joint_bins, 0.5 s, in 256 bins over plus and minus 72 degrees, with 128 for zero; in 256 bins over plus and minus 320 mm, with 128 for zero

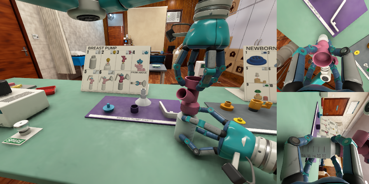R joints 25 12 -38 84 104 -38 -34, 436 80 54, 17 98 -5, 70 -8 71, 65, tips 0 -43 122, 36 0 123, 0 35 123, -42 0 122. L joints 86 37 -68 97 -88 94 107, 438 87 176, -2 1 -100, 86 50 -1, 41, tips 0 27 123, 28 0 123, 0 -28 123, -27 0 123. Torso joints 452. Base. Head 36 23. Camera 152 54 255, 75 53 -39, 58 -81 0

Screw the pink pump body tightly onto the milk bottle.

128 128 128 128 128 128 128 101 128 128 128 128 128 128 128 128 128 128 128 128 127 128 129 128 127 129 24 53 128 128 128 128 128 128 128 128 128 128 128 128 128 128 128 128 128 128
